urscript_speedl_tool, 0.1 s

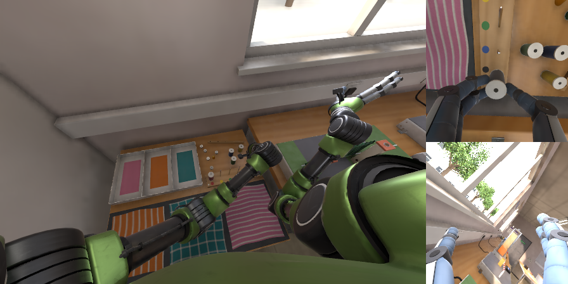R 549 304 461, 69 -36 62, 22 -72 -66, 126, tips 0 -75 146, 12 74 147, -12 74 147. L 195 685 335, 0 100 0, -17 0 99, 21, tips 0 20 145, 12 -20 146, -12 -17 146. Base. Head -10 55. Camera 791, 0 82 57, 100 0 0

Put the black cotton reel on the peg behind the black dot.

speedl(in_tool([0.000, 0.000, 0.000, 0.00, 0.00, 0.00]), a=5) # right
rq_move(0) # right
set_thumb([0.000, 0.000, 0.000]) # right
set_index([0.000, 0.000, 0.000]) # right
set_middle([0.000, 0.000, 0.000]) # right
speedl(in_tool([0.001, -0.001, 0.023, 0.00, 0.00, 0.00]), a=5) # left
rq_move(241) # left
set_thumb([0.000, 0.000, 0.000]) # left
set_index([0.000, 0.000, 0.000]) # left
set_middle([0.000, 0.000, 0.000]) # left
set_base([0.000, 0.000, 0.00])
set_head([0.00, 0.00])
